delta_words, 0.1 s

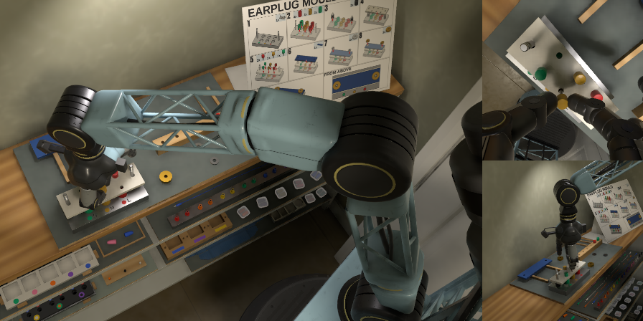R -171 1003 497, 2 100 6, 23 -6 97, 10, tips 0 -18 175, 30 96 176, 0 15 178, -30 96 176. Camera 1108, 11 86 50, 99 -12 0

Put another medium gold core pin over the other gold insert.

R down 3 close 10t500505498i500499500m500490496r500498500
